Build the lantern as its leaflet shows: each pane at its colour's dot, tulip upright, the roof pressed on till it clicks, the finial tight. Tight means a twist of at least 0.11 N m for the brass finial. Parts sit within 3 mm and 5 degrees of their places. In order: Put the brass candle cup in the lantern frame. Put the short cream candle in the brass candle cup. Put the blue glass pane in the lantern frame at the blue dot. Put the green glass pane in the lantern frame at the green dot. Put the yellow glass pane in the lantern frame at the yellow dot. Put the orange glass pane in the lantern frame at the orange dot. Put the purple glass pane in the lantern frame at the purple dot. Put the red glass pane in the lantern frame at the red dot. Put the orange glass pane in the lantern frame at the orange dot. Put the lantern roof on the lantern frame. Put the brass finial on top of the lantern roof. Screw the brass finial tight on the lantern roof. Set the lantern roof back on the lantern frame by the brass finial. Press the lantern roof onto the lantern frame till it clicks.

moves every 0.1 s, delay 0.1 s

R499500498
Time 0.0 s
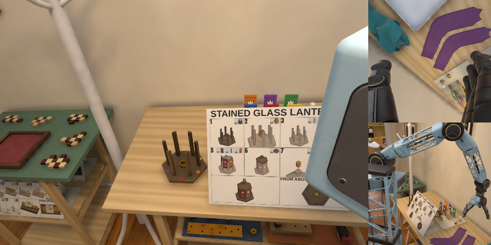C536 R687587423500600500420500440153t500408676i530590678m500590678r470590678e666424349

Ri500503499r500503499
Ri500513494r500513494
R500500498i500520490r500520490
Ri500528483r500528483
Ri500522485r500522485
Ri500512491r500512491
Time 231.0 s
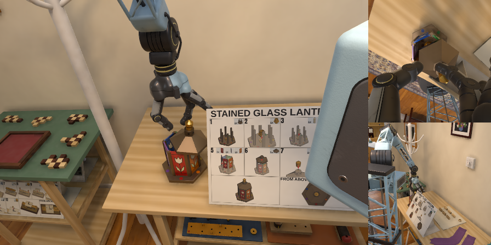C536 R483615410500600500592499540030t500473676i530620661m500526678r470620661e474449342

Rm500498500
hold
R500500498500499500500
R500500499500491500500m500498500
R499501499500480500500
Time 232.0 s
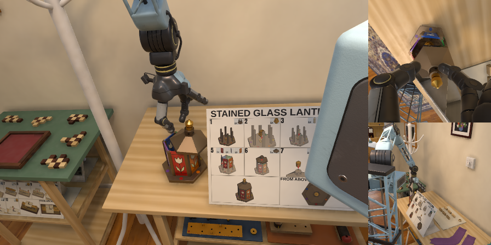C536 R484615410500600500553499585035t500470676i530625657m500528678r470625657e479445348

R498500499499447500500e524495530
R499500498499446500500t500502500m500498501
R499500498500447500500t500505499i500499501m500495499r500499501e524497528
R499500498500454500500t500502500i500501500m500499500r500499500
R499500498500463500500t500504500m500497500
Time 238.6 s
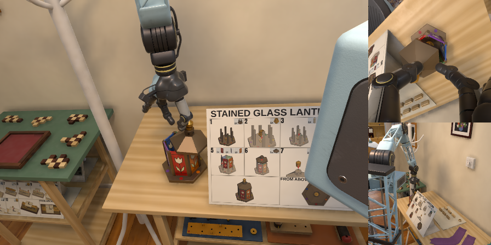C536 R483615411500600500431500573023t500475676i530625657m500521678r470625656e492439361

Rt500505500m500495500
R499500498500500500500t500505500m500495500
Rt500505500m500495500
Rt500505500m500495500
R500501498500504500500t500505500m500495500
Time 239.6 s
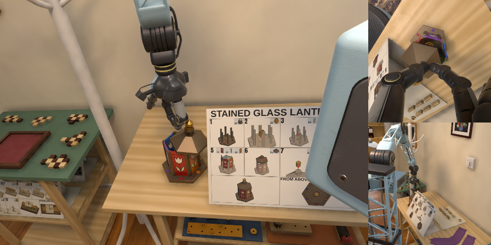C536 R483615411500600500451500587000t500488676i530625657m500509679r470625656e490440359

R500501499501527500500t500514493i500493506m500477488e493510497
R500501499501527500500t500515493i500492506m500476488r500493506
R499500498500527500500i500492506m500477488r500492506
R500500499500528500500i500492506r500492506
R500501499500527500500i500492505r500492506
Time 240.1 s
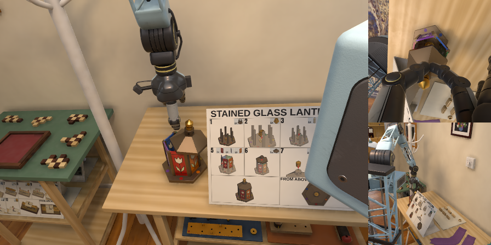C536 R483615410500600500498500600000t500489675i530616664m500507678r470617664e484442354

R500501498500527500500i500492505r500492505
R500501498500527500500i500492505r500492505
R500500498500527500500i500492505r500493504
R501500498500527499500i500492505r500493504e493513497
R500500499501527499500i500494503
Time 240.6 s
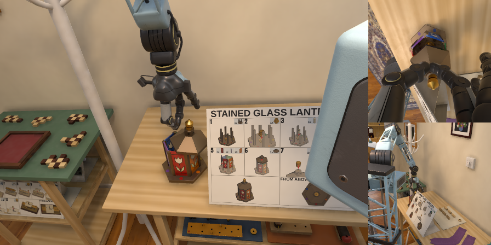C536 R483615410499600500545501589000t500490675i530604672m500507678r470605672e480444350

R499501498501527500500r500496502
R500501498501527500500r500497501
R501501498500527500500i500497501e496513500
R500501499500526500500r500497501
R499500498500521500500r500497501
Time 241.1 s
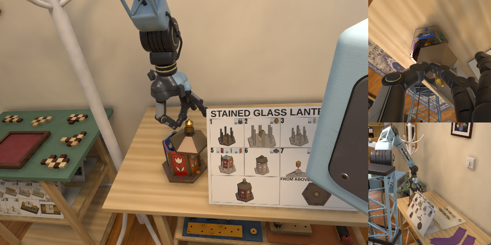C536 R484615410500600500582500557000t500490675i530597675m500507678r470598675e475448344

R500500499500512500500
hold
R500501499
hold
hold
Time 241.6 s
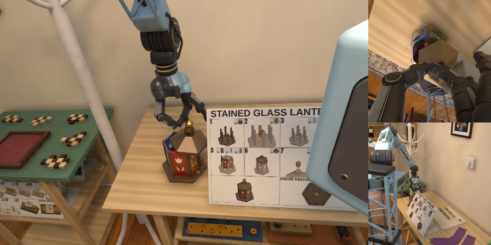C536 R484615411500600500592500540000t500490675i530595676m500507678r470595676e474449342

R499500498t500509495i500505498m500485491r500505498
Rt500495499i500517491m500503498r500518490
Rt500483500i500517491m500518500r500522487
Rt500481501i500518488m500521501r500524484
R500500498i500513490
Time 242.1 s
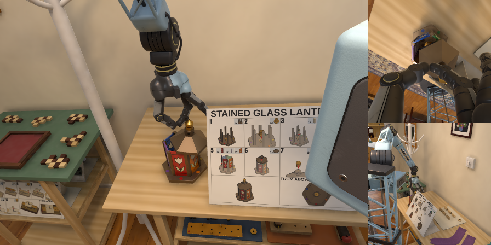C536 R483615410500600500592500540003t500485675i530609669m500511676r470610668e474449342

Ri500511491m500508501
Ri500508493
hold
Ri500502498
R499500499500499500500
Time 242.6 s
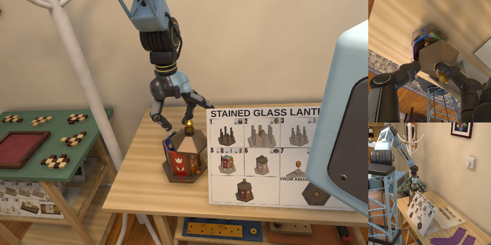C536 R484615410500600500592500540035t500470676i530624657m500528678r470624657e474449342

R499500499500491500500
R500500498501480500500
R500501498501468500500e512499520
R500500499500459500500
R499501499500453500500
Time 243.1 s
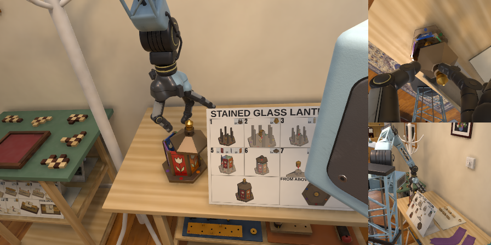C536 R484615410500600501578500562035t500470676i530625657m500528678r470624657e476447344

R500500499500451500500
R500500498500450500500e520496527
R499500499500449500500
R499501498500448500500m500499500
R499501498500448500500t500504499i500498502m500494498r500499501
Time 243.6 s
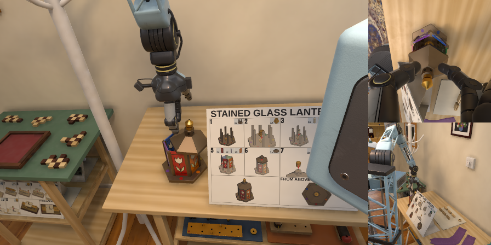C536 R483615411500600500503500600035t500470676i530625657m500528678r470624657e483442353

R499500499500452500500t500501500i500500501m500499500r500501500
R499500498500461500500t500504500m500497500
R499500498500473500500t500504500m500497501
R500500498500487500500t500505500m500496500
Rt500505500i500501499m500495500
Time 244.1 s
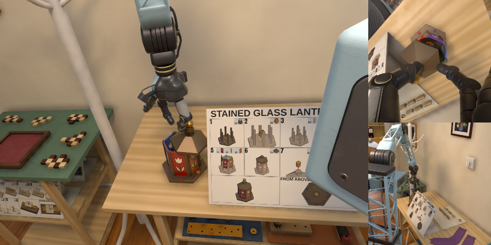C536 R483615411500600500433500574028t500473676i530624658m500524678r470624657e492439361

Rt500504500m500495500
Rt500504500m500495500
Rt500504500m500495500
Rt500504500m500495500
Rt500504500m500495500
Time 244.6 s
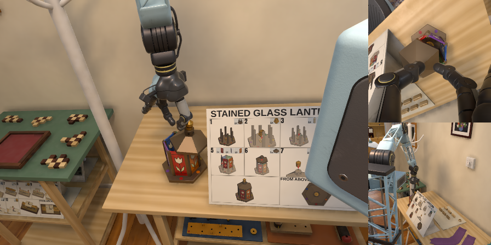C536 R483615410500600500431500572015t500479676i530623659m500517678r470624658e492439362

R499501499500507500500t500504500m500495500
R499501499500516500500t500504500m500495500e497510502
R500501499500524500500t500504500m500495500
R499501498500527500500t500504500m500495500
R500501498500527500500t500504500m500497500
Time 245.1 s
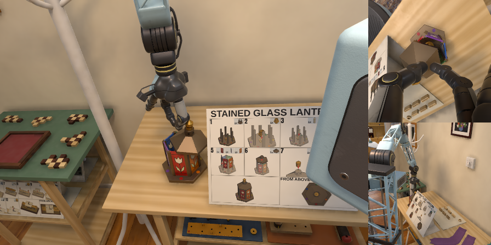C536 R483615411500600500446500584002t500485676i530623659m500510678r470624658e489440359

R500500499500527500500t500504500
R500500499500527500500t500502500m500498499
R500500498500527500500t500505498i500500499m500490496r500499501
R500501498501527500500t500511495i500496503m500481491r500495504
R500500499501528499500t500515493i500493506m500476487r500492507
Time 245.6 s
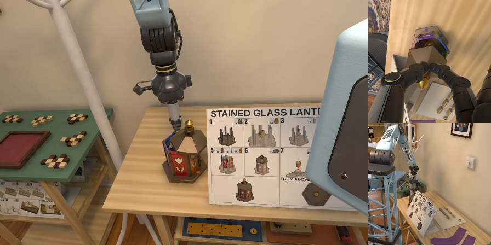C536 R483615410500600499492500600000t500488676i530622659m500507678r470624658e485442355

R500500499500528500500i500493505r500492507
R500500499500527500500i500495504r500492506e494513498
R500501498500527500500i500495503r500492506
R500501498500527500500i500493504r500495504
R500500498500527500500i500495503
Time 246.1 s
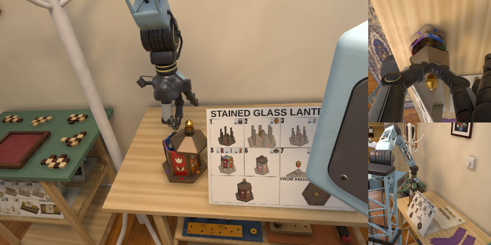C536 R484615411500600500540500592000t500489675i530611668m500506678r470610669e480445349

R500501498500527500500i500493504r500499500
R500501498501527500500i500493504
R500501498501527500500r500498501e495513499
R500500498500526500500i500495502r500494503
R500500498500525500500r500493504
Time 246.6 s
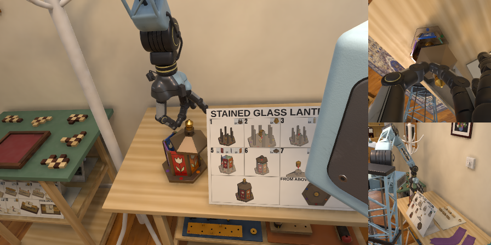C536 R484615410500600500578500562000t500489675i530601674m500506678r470607670e476448344

R499500498500518500500i500497501
Ri500496502r500495502
hold
R500501499r500497501
Ri500499500r500496501
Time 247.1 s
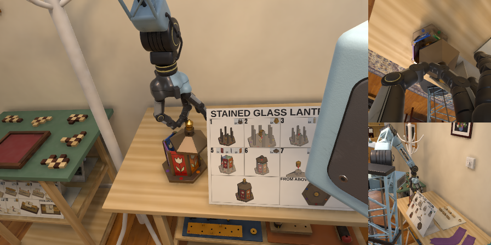C536 R483615410500600500592500540000t500489675i530595676m500506678r470598675e474449342

hold
Rr500498501
Rt500509495i500505498m500484491r500505498
Rt500496498i500518491m500501497r500514493
Rt500484500i500519489m500518500r500524485
Rt500482501i500519488m500522501
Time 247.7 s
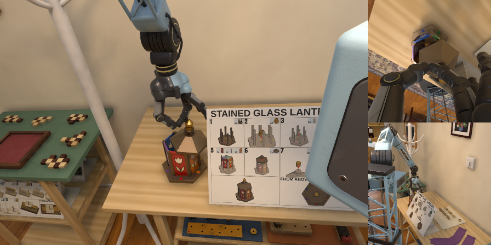C536 R484615410500600500591500541000t500487674i530605672m500507676r470603672e474450342

Ri500514490r500514490
R499500498i500511491r500508494
Rr500506496
Ri500504496r500504497
Ri500505496
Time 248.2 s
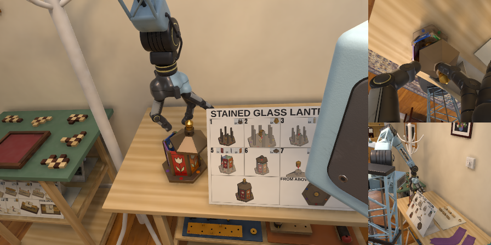C536 R483615410500600500591500541035t500470676i530621660m500528678r470624657e474449342

R500500499
R500500499500492500500
R500501499500481500500i500501499
R499501499500469500500
R499500499501460500500e513498521
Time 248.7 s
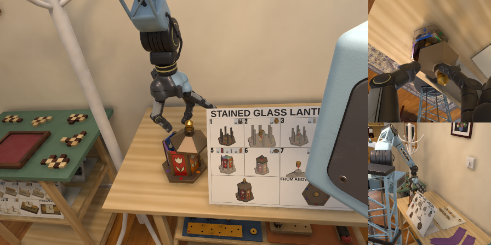C536 R484616410500600500583500556035t500470676i530625656m500528678r470625657e475449343

R498500498501454500500
R500500498500451500500
R500500499500450500500
R500500500500449500500
R499500498500448500500t500502500m500497500e521498527
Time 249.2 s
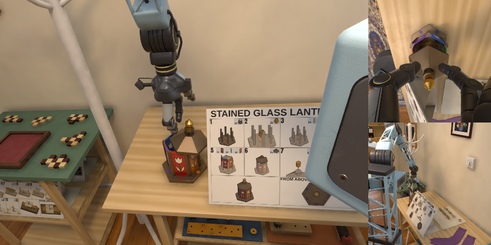C536 R483615411500600500514500599035t500470676i530625657m500528678r470625657e481444351

R499500497500448500500t500503499i500499501m500495499r500499500
R498500498500452500500t500501500i500499500m500499500r500500499
R500500499500460500500t500503500m500498500r500501499
R500501499500471500500t500504500i500501499m500496500
R499501498500485500500t500505500
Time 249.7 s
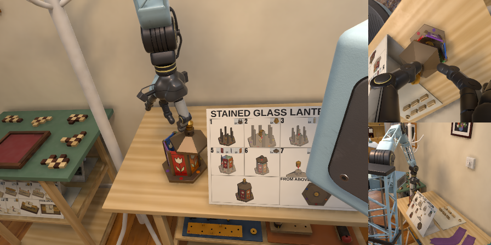C536 R483615411500600500436500577030t500472676i530623657m500525678r470625656e490440359

Rt500505500m500495500r500499501
Rt500504500m500496500
Rt500504500m500496500
Rt500504500m500496500
Rt500504500m500496500
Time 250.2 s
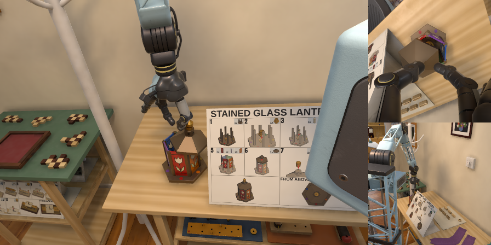C536 R483615411500600500431500572017t500479676i530625656m500518678r470625657e491439361

Rt500504500m500496500
R500500498500507500500t500504500m500496500
R500500498500517500500t500504500m500496500
R500501498500524500500t500504500m500496500
R500501498500527500500t500504500m500495500
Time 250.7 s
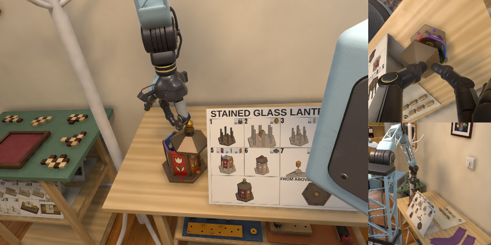C536 R483615411500600500442500582005t500484676i530625656m500513678r470625657e490440360

R500501498500527500500t500504500m500495500
R500500499500527500500t500504500m500496500
R500500499500527500500t500504500e493511497
R499500498500527500500t500504498i500498502m500493497r500498502
R499500498500527500500t500510496i500493506m500484493r500493506
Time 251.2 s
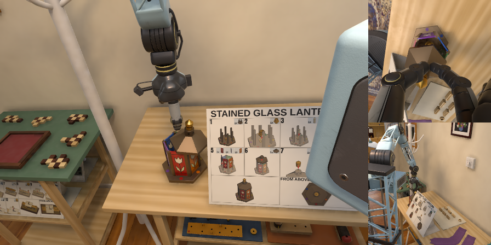C536 R483615411500600500487500599000t500488676i530625656m500509679r470625657e485442355

R500500498500528500500t500515493i500493506m500476488r500493506
R501500500501528499500i500492506m500477488r500492506
R500501499500527499500i500492506m500477488r500492506
R499501498500527500500i500492506r500492506
R500500499501527500500i500492505r500492505
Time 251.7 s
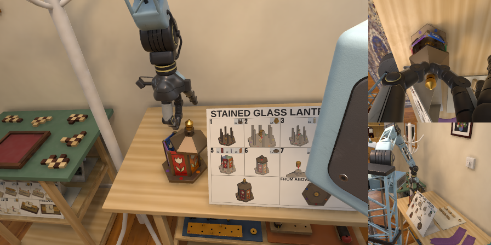C536 R483615411500600499536500593000t500490675i530614665m500507678r470614666e480445349

R500500499501527500500i500492505r500492505e495512499
R500501498500527500500i500492505r500492505
R499501497500527500500i500492505r500492505
R500501498500527500500i500492505r500493504
R501500498501526500500i500493503
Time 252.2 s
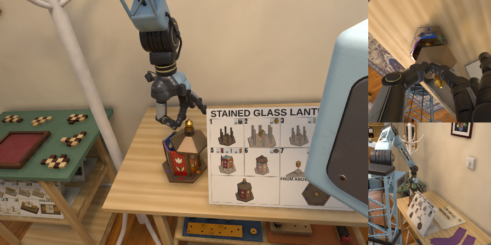C536 R483615410500600500575500566000t500490675i530602673m500507678r470602673e476448345

R500501498501525500500i500496502e497512501
R499500498500518500500i500497501r500498501
Ri500497501
hold
R501501499r500499500
